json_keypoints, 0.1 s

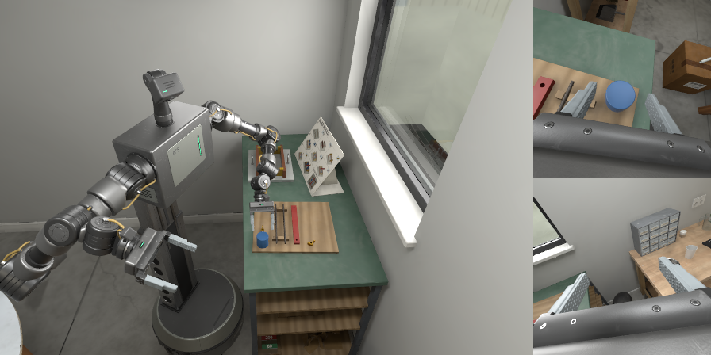R 460 -474 557, 93 21 -31, 21 -98 -1, 110. L 404 103 105, 35 -63 -70, -88 -48 0, 78. Base. Camera 853 -840 1229, -33 71 -62, 91 42 0
{"right": {"points": [349.1, -498.6, 594.2, 446.4, -410.3, 557.4, 474.2, -537.2, 555.7]}, "left": {"points": [362.1, 178.0, 188.2, 360.8, 78.9, 104.6, 446.8, 126.3, 104.8]}, "base": [0.0, 0.0, 0.000]}

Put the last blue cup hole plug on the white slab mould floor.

{"right": {"points": [349.2, -498.6, 594.2, 446.5, -410.2, 557.4, 474.3, -537.2, 555.7]}, "left": {"points": [365.3, 170.6, 162.2, 363.4, 71.2, 79.0, 449.4, 118.5, 78.3]}}
